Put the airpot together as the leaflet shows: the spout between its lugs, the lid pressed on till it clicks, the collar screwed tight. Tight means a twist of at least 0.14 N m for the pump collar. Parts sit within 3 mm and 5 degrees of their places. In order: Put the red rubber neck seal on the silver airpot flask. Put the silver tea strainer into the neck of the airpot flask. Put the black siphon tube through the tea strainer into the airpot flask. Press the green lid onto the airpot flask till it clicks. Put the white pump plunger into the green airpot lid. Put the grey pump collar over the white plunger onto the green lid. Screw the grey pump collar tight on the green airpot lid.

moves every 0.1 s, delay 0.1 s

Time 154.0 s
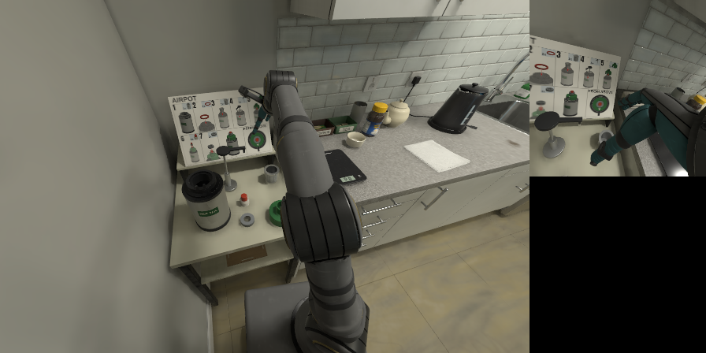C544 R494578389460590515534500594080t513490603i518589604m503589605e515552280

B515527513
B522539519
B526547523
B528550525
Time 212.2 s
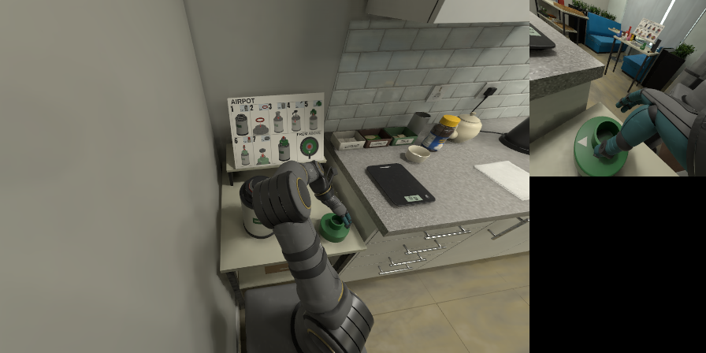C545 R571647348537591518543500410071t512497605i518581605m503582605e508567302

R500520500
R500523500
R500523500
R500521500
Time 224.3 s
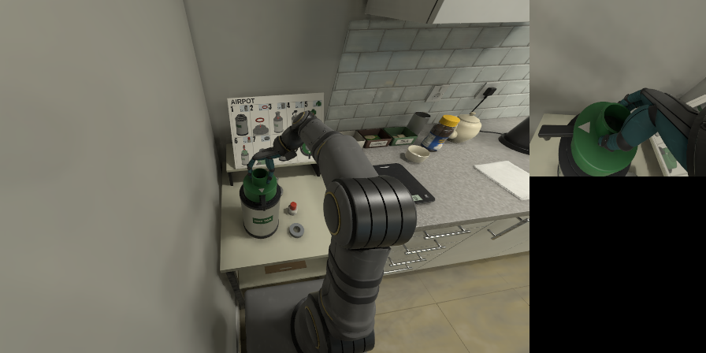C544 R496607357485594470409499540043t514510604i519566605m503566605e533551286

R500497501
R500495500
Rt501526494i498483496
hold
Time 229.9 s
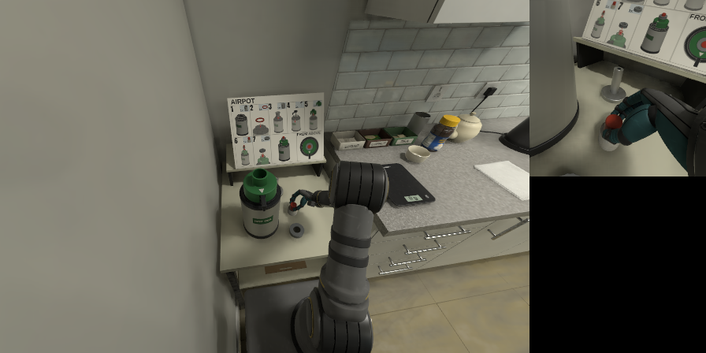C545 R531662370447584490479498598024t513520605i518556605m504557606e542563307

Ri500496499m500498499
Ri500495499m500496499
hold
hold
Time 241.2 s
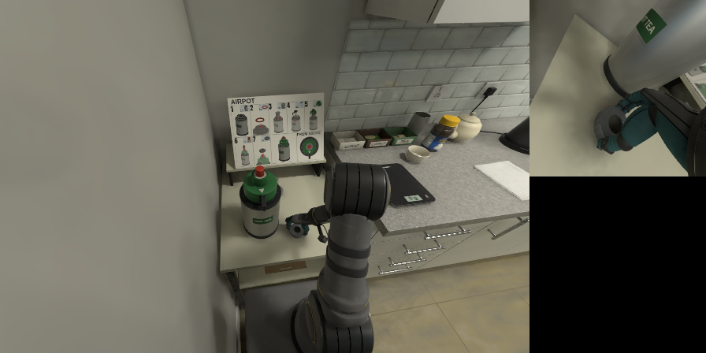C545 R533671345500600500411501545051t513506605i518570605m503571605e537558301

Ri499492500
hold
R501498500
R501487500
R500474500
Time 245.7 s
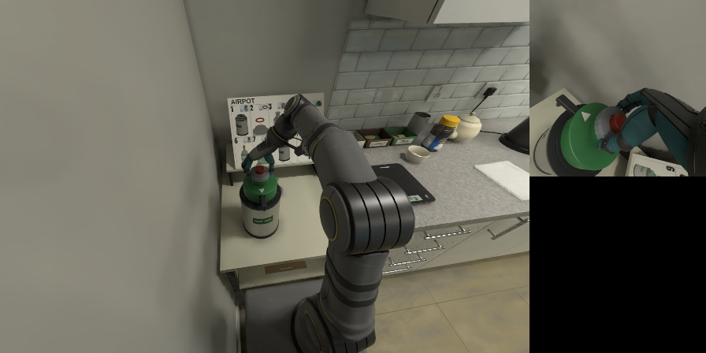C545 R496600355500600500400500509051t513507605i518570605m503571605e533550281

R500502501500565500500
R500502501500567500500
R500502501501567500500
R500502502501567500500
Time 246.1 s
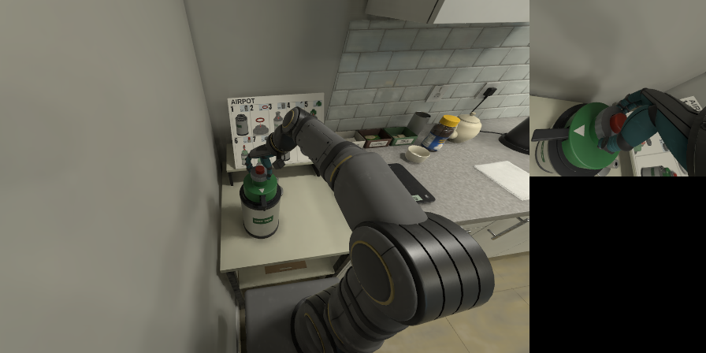C545 R496601355501600499432502573051t512508605i518571605m503572605e538548266

R500502502501567500500
R500502502501567500500t502512499i499490499
R501502502502567500500
R501502502502568500500
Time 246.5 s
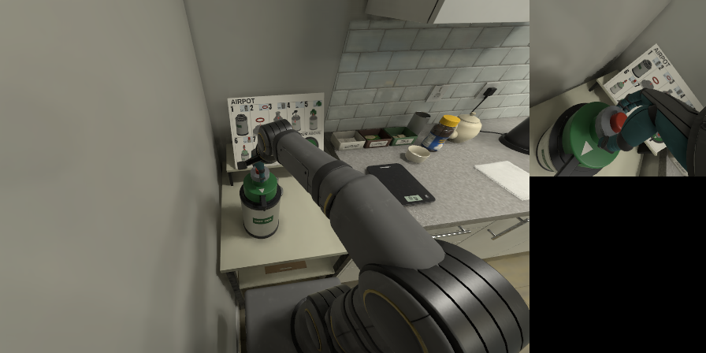C545 R496601356500600498489502599051t513508604i517572605m503572605e535548260

R501501502502568500500
R502501502502568499500
R502501502501568499500
R502501502501569499500
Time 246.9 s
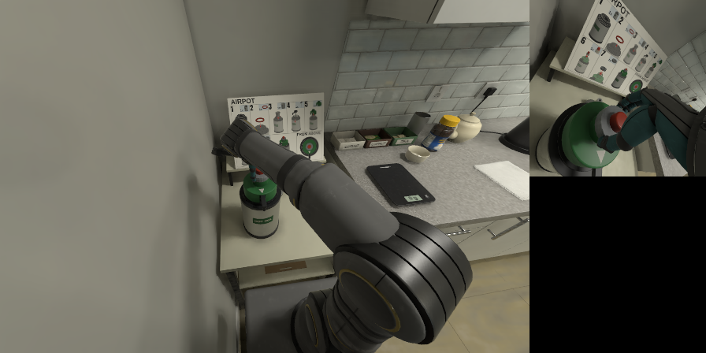C545 R496601356499600499565501576051t514508604i517571605m503572605e531548271

R502501501501567499500e479515560
R502502501501560499500
R502502500500550499500t499512500
R501501500500533499500
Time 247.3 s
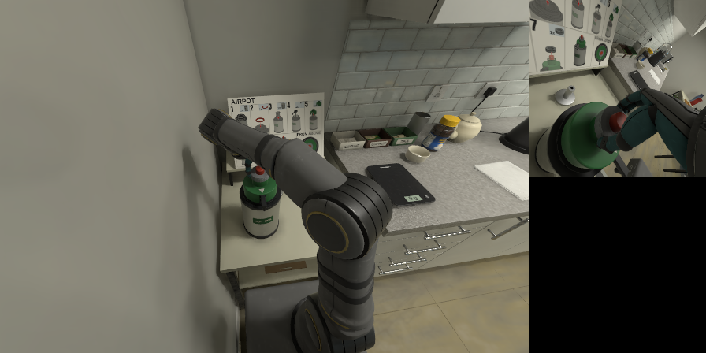C545 R497601356499600500597501523051t514507605i517571605m503571605e525553288

R501501500500518499500
hold
hold
hold
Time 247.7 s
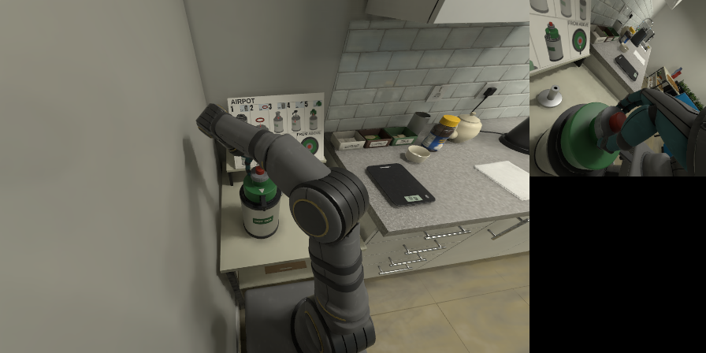C545 R497601356500600501599500513051t513507605i517570605m503571605e523554292

hold
R500501500499499500500t500507500i500496500m500497500
R500501500499497500500t500501500i500500501m500499500
R500501500500495500500t500499500i500501500m500501500
R500501500500491500500t500498500i500501500m500502500
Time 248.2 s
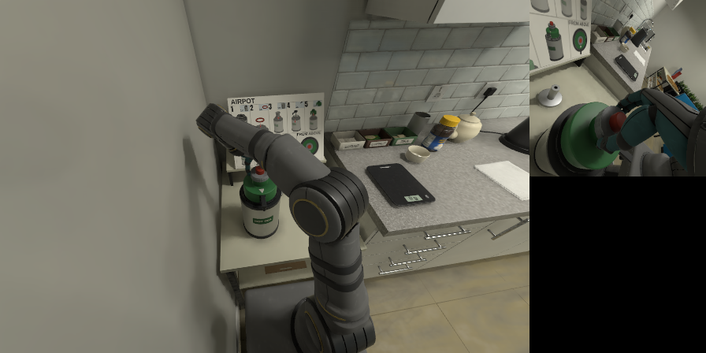C545 R497601356500600500599500516054t514505605i518572605m503573605e524554291

R500501500500483500500t500498500i500502500m500502500
R500500500500473500500t500497500i500502500m500503500
R500499500500457500500t499493500i500508500m500507500
R500499500500443500500t499494500i500507500
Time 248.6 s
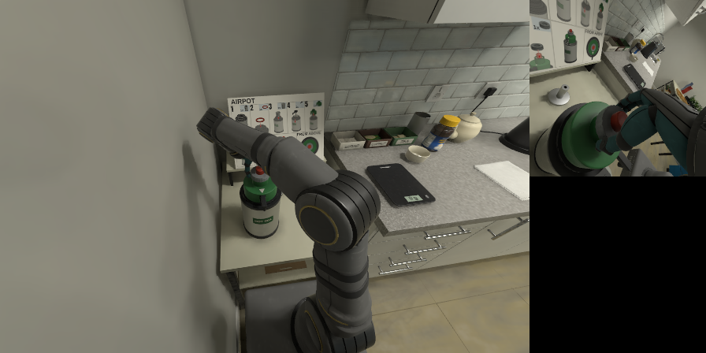C545 R496601356500600500588500547065t513500605i518578606m503578605e526551285

R500499499500433500500
R500500498500429500500
R500499498501427500500
R501499499501427500500
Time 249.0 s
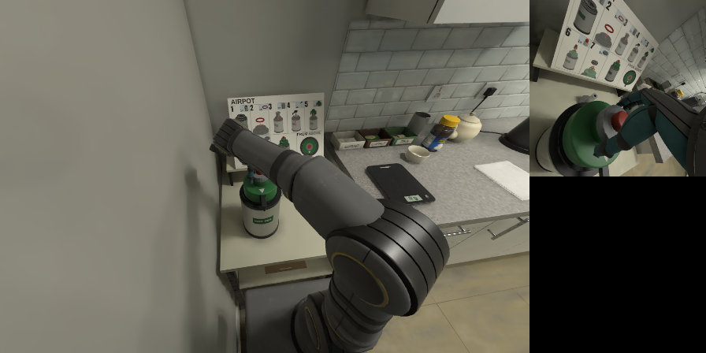C545 R496602356500600498539502592070t513498605i518581606m503580605e533548267

R502498500502429501500
R502498501502431501500
R502497501501432502500
R502498502501431502500
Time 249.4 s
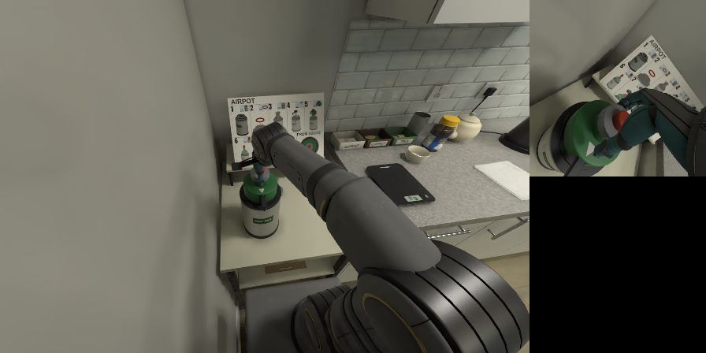C545 R496602355502600498464502593070t513498605i518581606m503580605e537548260

R501498502501430502500
R501498502501428502500
R500498502501426502500
R500498501500426503500
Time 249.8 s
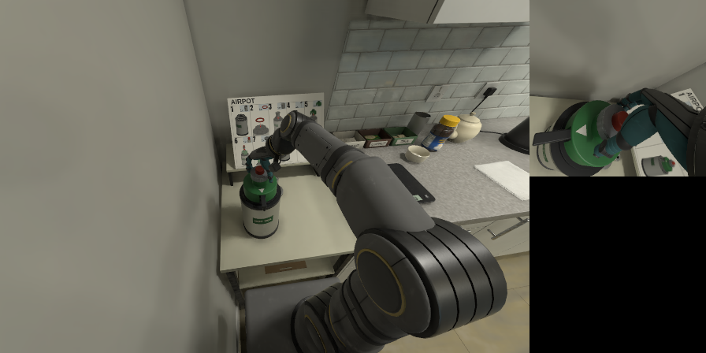C545 R497601355502600500405502532070t513498605i518581606m503580605e536548271

R500498501499433503500
R501499501499443502500
R501500501499460502500
R501500500499477501500
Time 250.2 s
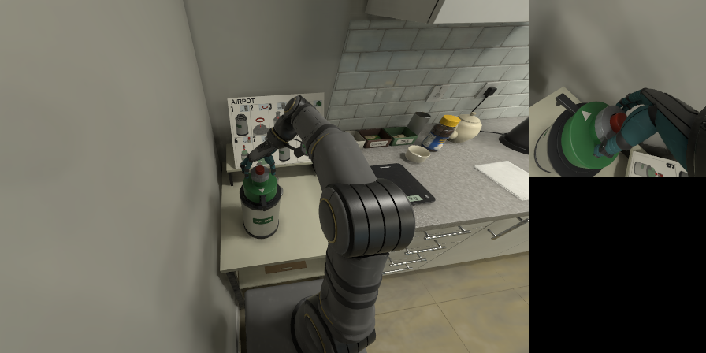C545 R497601355500600501403501477070t513498605i518581606m503580605e530551286

hold
hold
hold
hold
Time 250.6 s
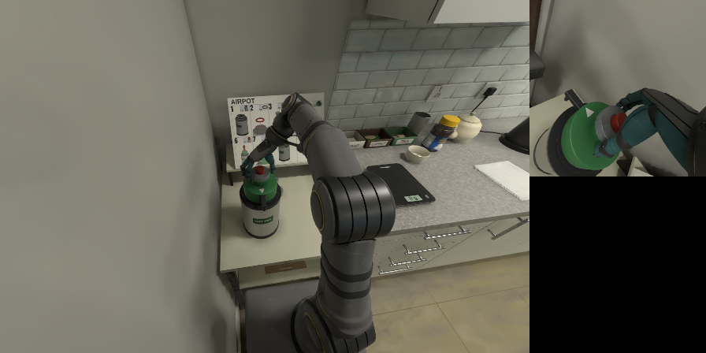C545 R497601355500600500405500469070t513498605i518581606m503580605e529552289

R500500500500501500500t500503500i500497500m501496500
R500500500500502500500t500508500i500491500m501490500
R500500500500504500500t500510500i500489500m500489501
R501499501500506500500t500509500i500495500m500495501
R501499501500512500500t500498500i500496500m500499500
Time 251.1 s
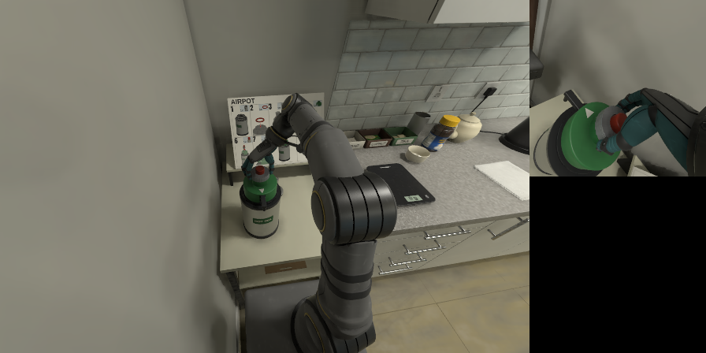C545 R497601355500600500404500473054t513505605i518572606m504572606e530552288

R500500500500521500500t500501500i500499500m500498499
R500500500500536500500t500505500i500496500m500496499
R500500501500550500500t501511500i500494500
R500500501500559500500m500496500
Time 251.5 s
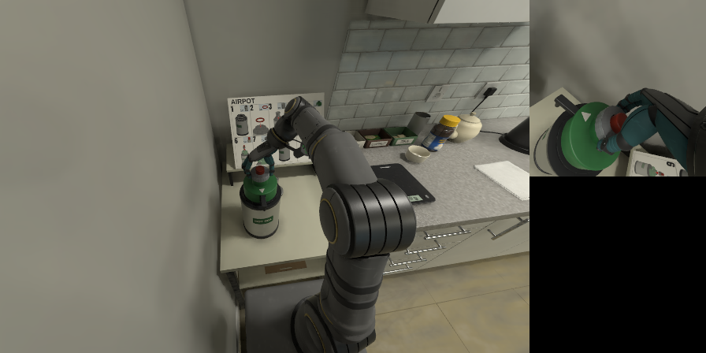C545 R497601355501600500400501505052t512506605i518570606m504571605e533549280

R500500501500563500500i500493499m500495499
R500500501501565500500
R500500501501566500500m500494499
R501499501502566500500i499493500
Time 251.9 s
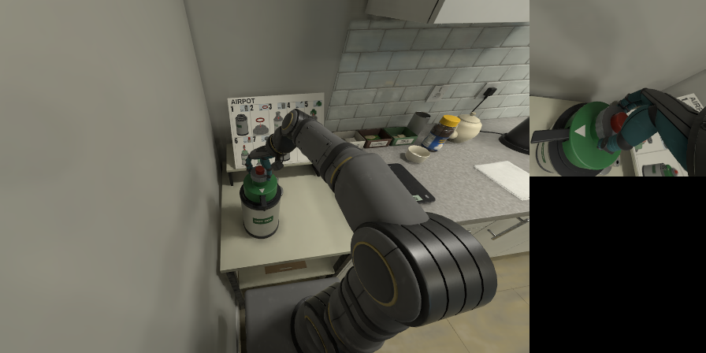C545 R496602355501600498427502568051t512507605i518571605m504571605e538548265

R500499501502566501500
R500499501502566500500
R500500502502566500500
R501500502501567499500
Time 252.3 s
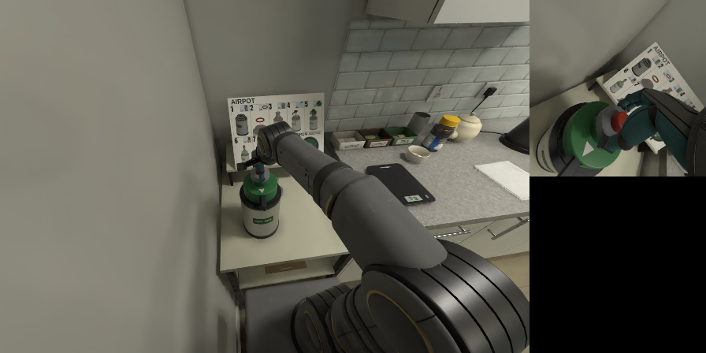C545 R496602356500600498499502600051t513507605i518571605m503572605e536548260

R501500502502567499500
R502499502502567499500
R502499501502567499500
R502499501501567499500
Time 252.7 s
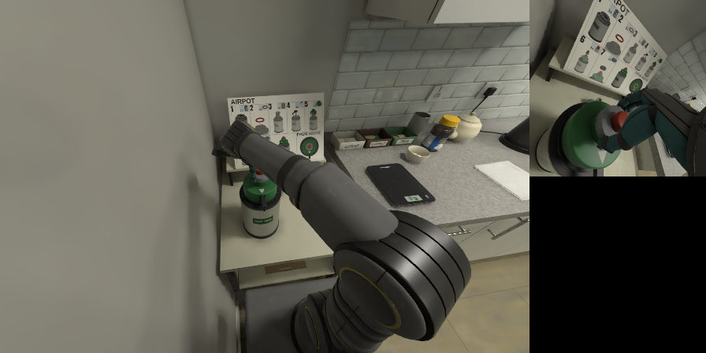C545 R496602356499600500566501575051t513507605i518571605m504571605e531548271

R502500501500566499500
R502500500500559499500
R501500500500550499500
R501500499500533499500
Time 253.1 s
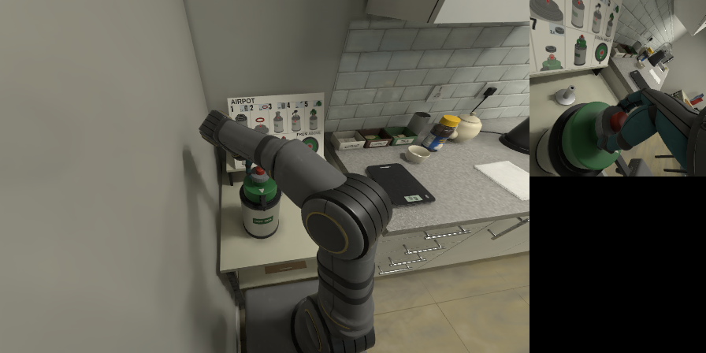C545 R497602356499600501596501528051t513506605i518570605m503571605e525553288

R501500499499518499500
Rt500509499
hold
R500499500
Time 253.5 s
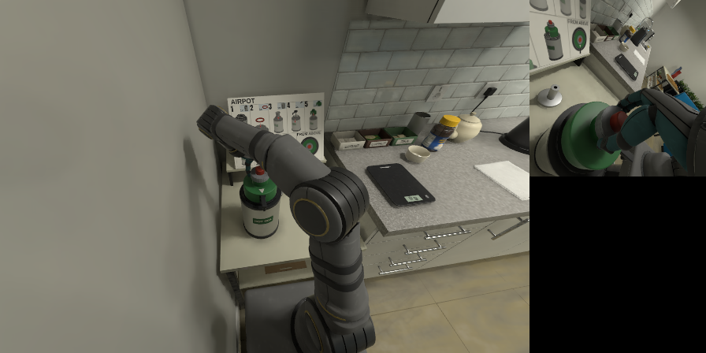C545 R497602356500600500599500512052t513506605i518570605m504571605e524554292

hold
hold
R500499500500498500500t499507500i500495500m500496500
R500499500500496500500t500502500i500498500m500499500
R500499500500494500500t500499500i500501500m500501500
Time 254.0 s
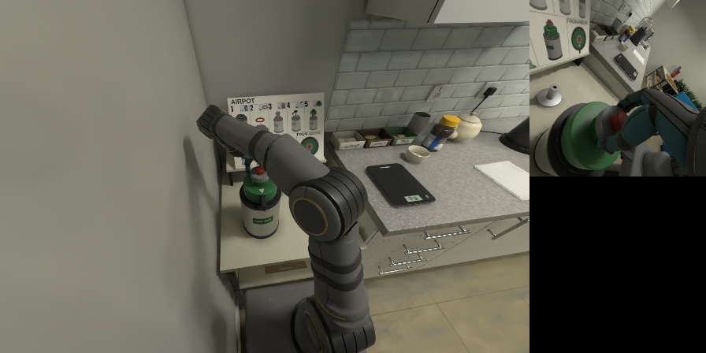C545 R497602356500600500599500513052t513506605i518571606m503571605e524554292

R500499500500491500500t500499500i500501500m500501500
R500500500500483500500t500498500i500502500m500502500
R500500500500473500500t500497500i500502500m500502500
R500500500500457500500t500494500i500506500m500506500
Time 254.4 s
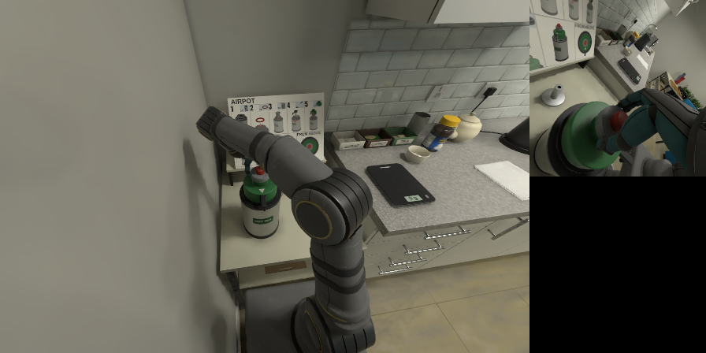C545 R497602356500600500596500529057t513504605i518573606m503574605e525553288

R500499499500443500500t500494500i500507500m500507500
R500499499500433500500
R500499498500429500500t499498500
R501499499500427500500
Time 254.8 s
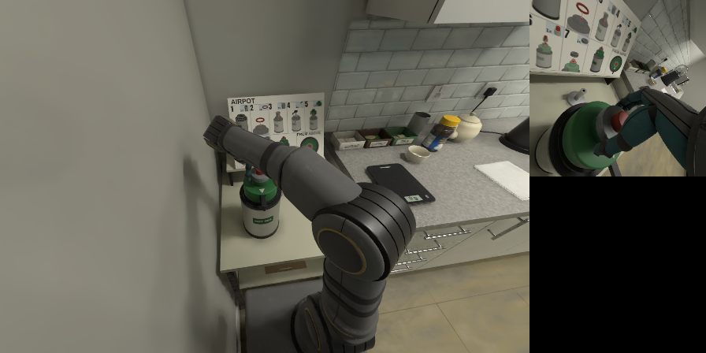C545 R496602356500600499557501582069t513498605i518580606m503580605e531548271

R501499499501427500500
R501498500501429501500
R502497500502431502500e520501488
R502497501502433502500
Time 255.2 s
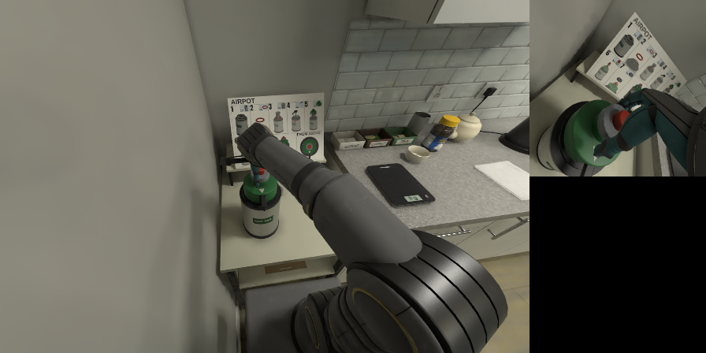C545 R496602355501600498482502598070t513498605i518580606m503581605e536548260

R502498502501433502500
R502499502501432501500
R501499502501429502500
R500498501500427502500
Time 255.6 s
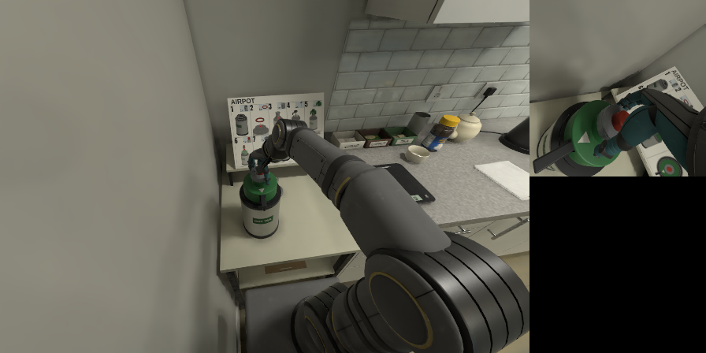C545 R497602355502600499426502568070t512498605i518580606m503581605e538548267

R500498501500426503500
R500498501500432502500
R501499501500442502500
R501500501499458502500
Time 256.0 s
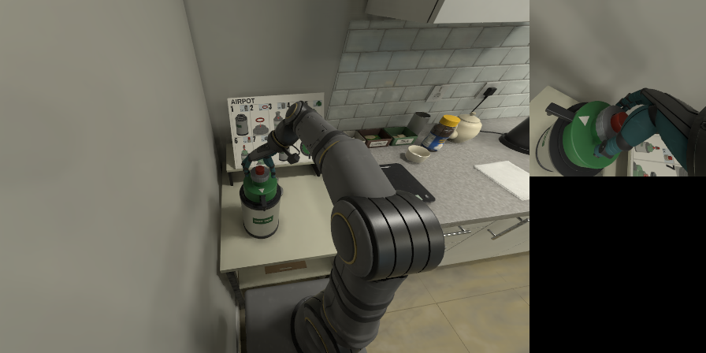C545 R497601355501600501400501497070t512498605i518580606m503581605e531550283

hold
hold
hold
hold
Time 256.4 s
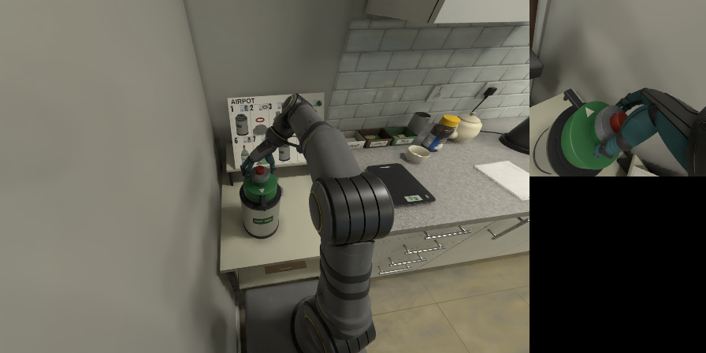C545 R497602355500600500405500470070t512498605i518580606m503581605e529552288

hold
Rt500503500i500498500m500497500
R501499500500502500500t500508500i500492500m500491500
R501499500500503500500t500511500i500489500m500488500
R500499500500506500500t500501500i499500500m500499500
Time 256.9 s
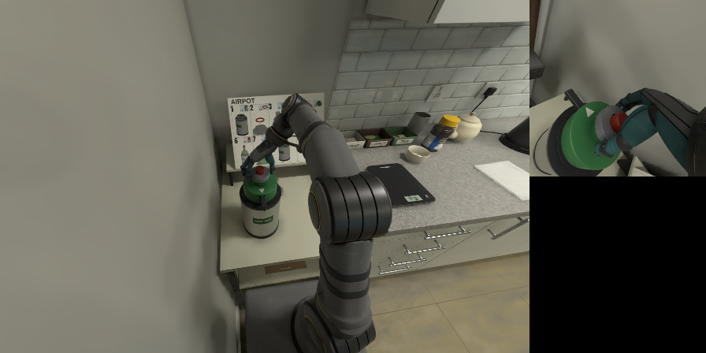C545 R497601355500600500404500471055t513505605i518573606m503573605e529552288

R500500500500512500500t500505500i500498500m500499500
R500500500500521500500t501510500i500496500m500498500
R500500500500535500500t501511500i500494500
R499500500500549500500t501511499i500494499m500496499
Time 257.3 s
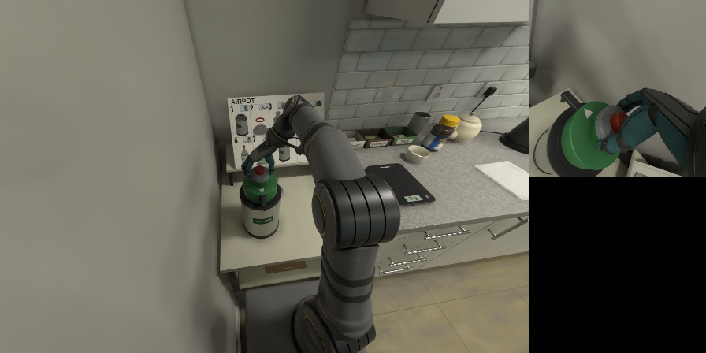C545 R497602355500600500400500490053t512506605i518572606m503572605e531550283

R499500500500559500500
R499500501500564500500t501511499m500496499
R499499501501566500500i499494500
R500499501501566500500
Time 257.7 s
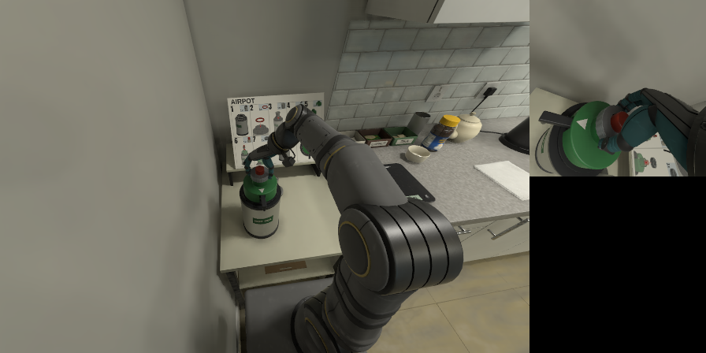C545 R496602355501600499416502554052t512507604i518572605m503572605e537548269

R500499501502566500500m500495500
R500499502502566500500
R500499502502566500500
R500499503502566500500
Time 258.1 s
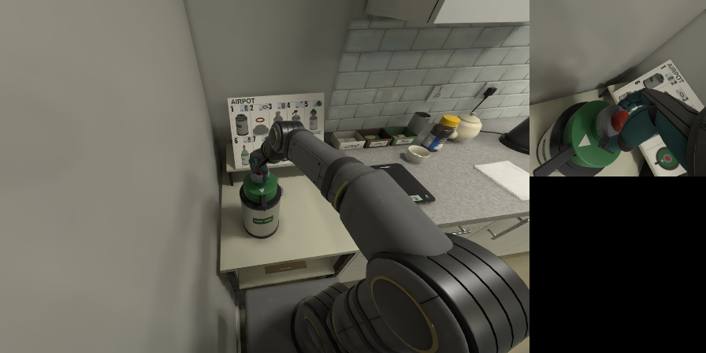C545 R496602355501600498464502593052t512508604i517573605m503573605e538548261

R500499503502567500500
R501499503502567499500
R502499503502567499500
R502499503501567499500
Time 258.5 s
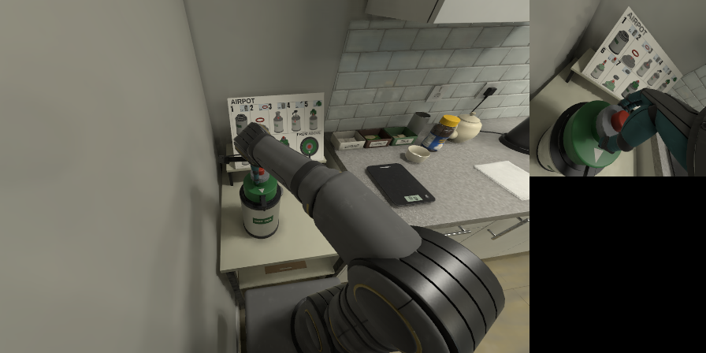C545 R496602356499600499535501594052t512508604i517573605m503573605e533548268

R502499502501567499500
R502500502501566499500
R502500501500559499500
R502500500500550499500
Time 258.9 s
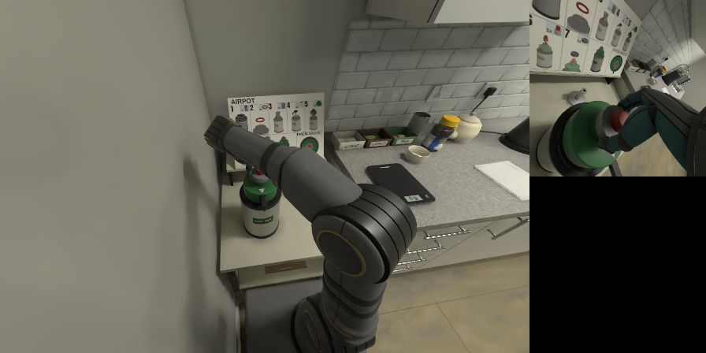C545 R496602356499600500591501540052t512508604i517572605m503572605e526551284

R502500500499533499500
R502499500499518499500
hold
hold
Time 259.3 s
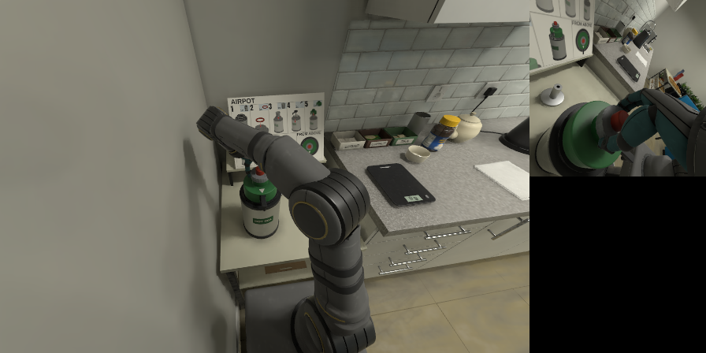C545 R497602356500600500599500513052t513508604i517572605m503572605e523554291

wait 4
R502499500
hold
hold
R502499500500499500500t500505500i500497500m500498500
R502499500500497500500t500501500i500501500m500501500
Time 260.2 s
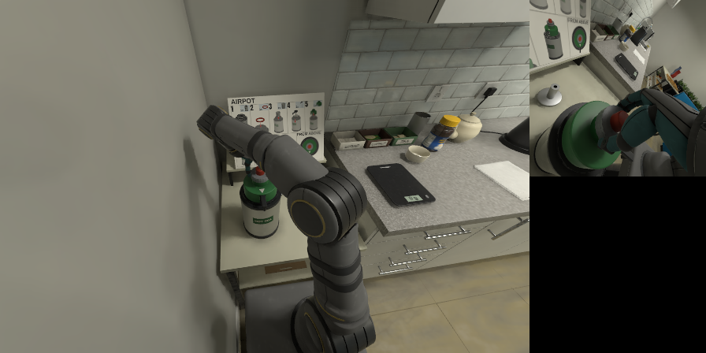C545 R497602356500600500599500513052t513507604i517571605m503572605e523554291

R502499500500494500500t500499500
R501499500500491500500t500499500i500502500m500502500
R501499500500483500500t499499500i500503500m500503500
R501499500500473500500t499498500i500503500m500504500
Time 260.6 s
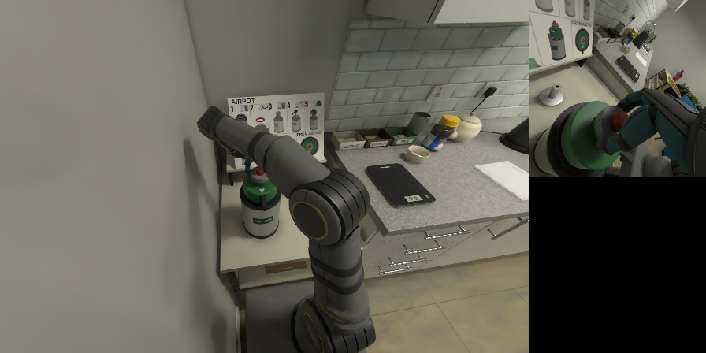C545 R497602356500600500598500522057t514504604i518574605m503574605e524553289

R500500499500457500500t499492500i500507500m500507500
R500500499500443500500t500493500
R499499499500433500500t500496500
R500499499500429500500
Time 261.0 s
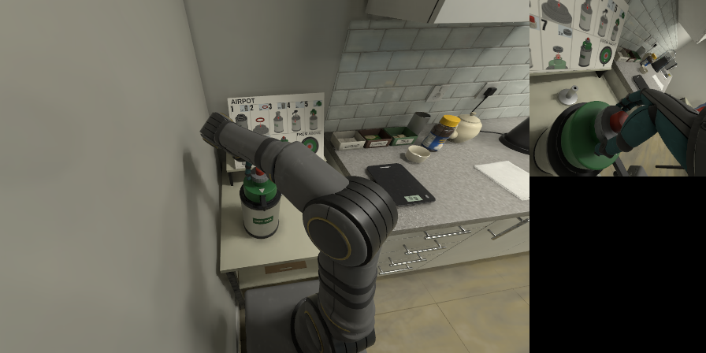C545 R497602356500600499572501569070t513497604i518580605m503580605e530549276

R500499499501427500500
R501499499501427501500t500501500
R501498499501428501500
R501497500502431502500e521501488
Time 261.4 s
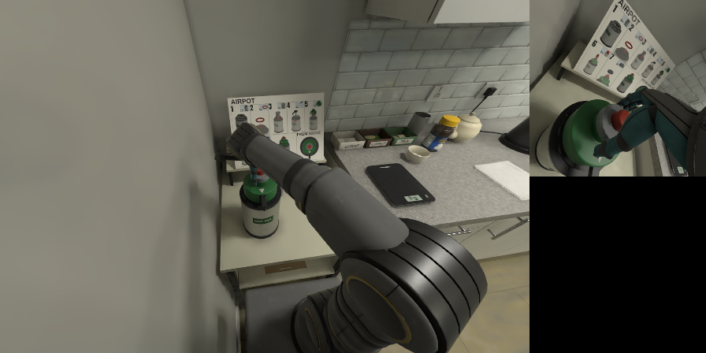C545 R496602355501600498510502599070t513498604i518580605m503581605e536548261

R502498501502432502500
R502498501501433502500
R502499502501432502500
R501499502501430502500
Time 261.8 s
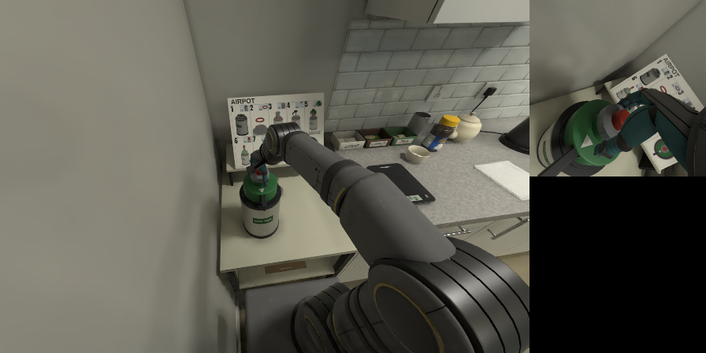C545 R497602355502600499433502574069t513498604i518580605m503581605e540548264

R500498502501427502500
R500498502500426502500
R500498501500432502500
R500499501499442502500
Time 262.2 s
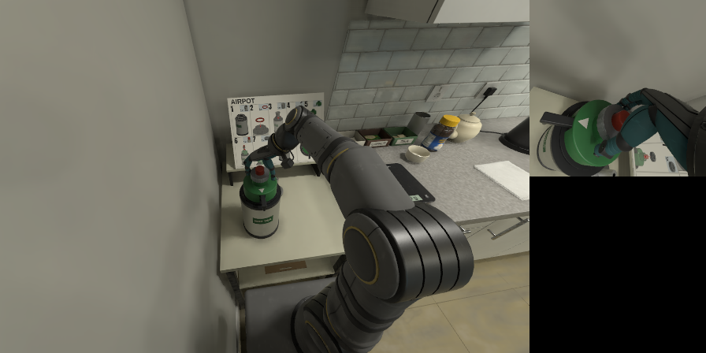C545 R497602355502600500401502515069t513498604i518580605m503581605e532549279

R501499500499458502500
R501500500
R501500500499489501500
hold
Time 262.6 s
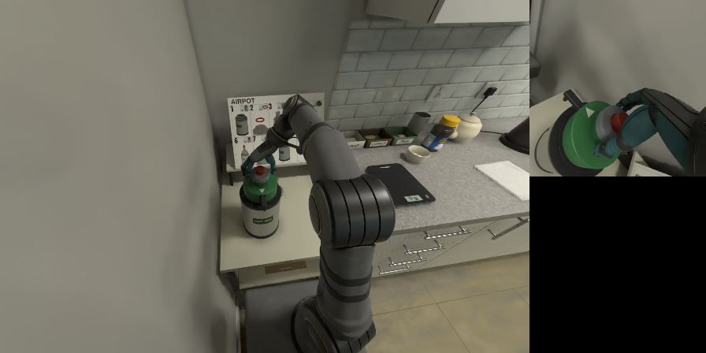C545 R497602355500600500405500470069t513498604i518580605m503581605e528552288

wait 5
R500500501
hold
hold
R500500500
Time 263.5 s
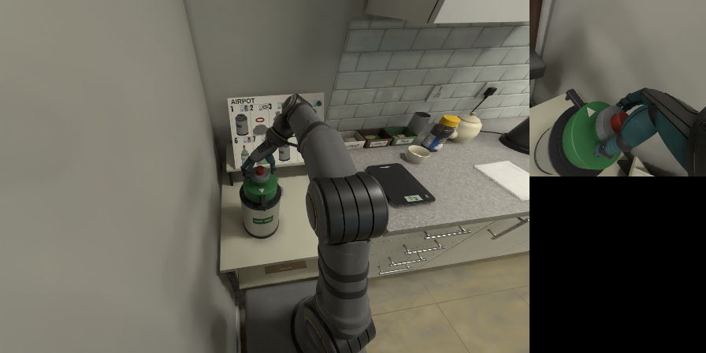C545 R497602355500600500405500469069t513498604i518580605m503581605e528552289

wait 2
R500500500500501500500t500504500i500497500m501497500
R501500501500502500500t500509500i500491500m501491500
R501500501500504500500t500511500i500488500m500488500
R501500500500506500500t500504500i500498500m500499500
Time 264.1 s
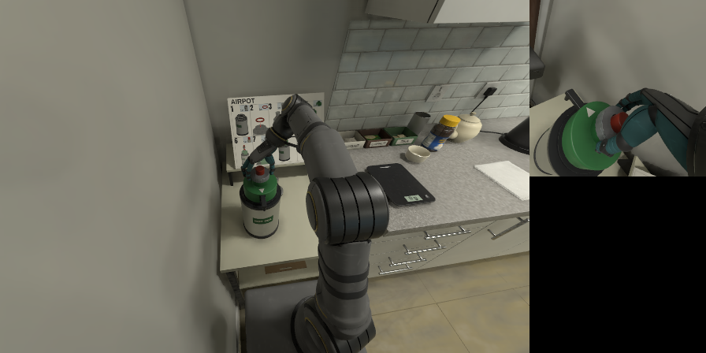C545 R497602355500600500404500471054t513505604i518573605m504573606e528552288

R500500500500512500500t500507500i500497500m500499500
R500499500500521500500t501512500i500495500m500498499
R500500500500536500500t501511500i500494500
R499499500500551500500t502512500i500493500m500496500
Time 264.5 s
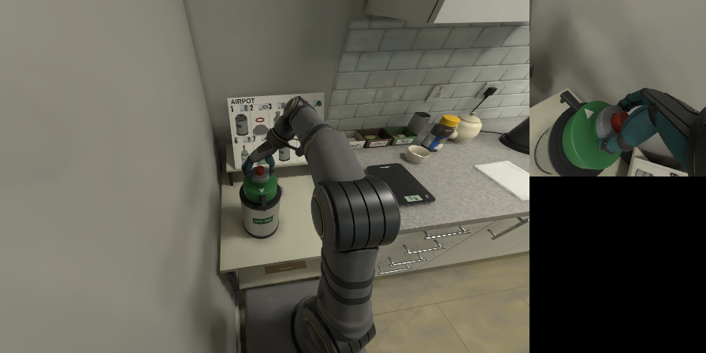C545 R497602355500600500400500491053t512507605i518572605m503573605e530550283

R499500500500562500500
R499500501500567500500
R499500501501568500500t502511499
R500500501502568500500
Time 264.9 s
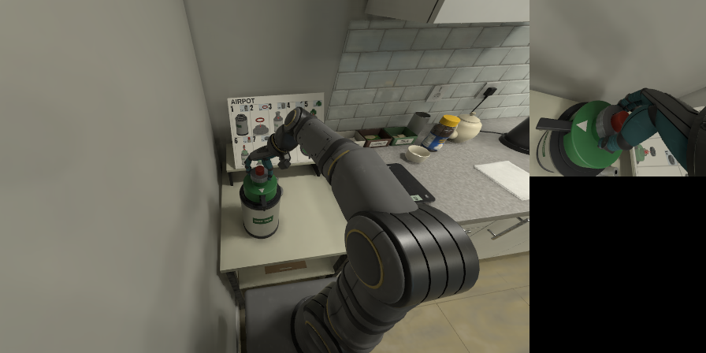C545 R497602355501600498423502564052t513508605i518573605m503573605e538548268

R500499502502568500500
R499499502502567501500
R499500502502567500500t501509499i499491499m500495499
R500500503502568500500
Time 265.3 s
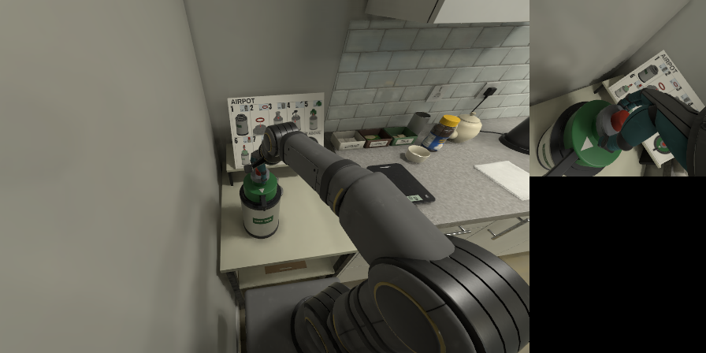C545 R496602355500600498477502597052t513509605i518573605m503574605e539548261

R501500503502569499500
R501499503502570499500
R502499503502570499500
R502499502501570499500
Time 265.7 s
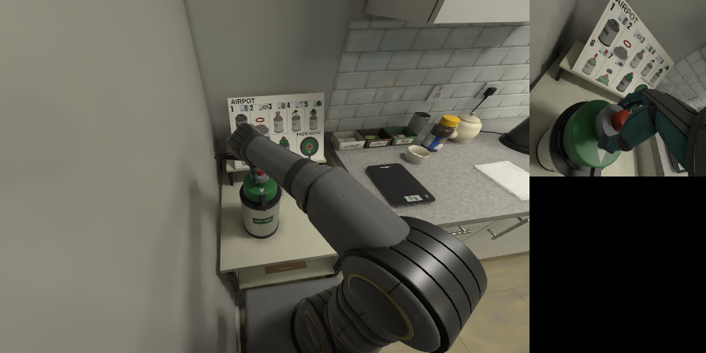C545 R496602356499600499558501582052t513508604i518572605m503573605e532548269

R502499502501564499500
R503499501500556498500
R503499501500546499500t504511500i499493500
R503500500500537499500
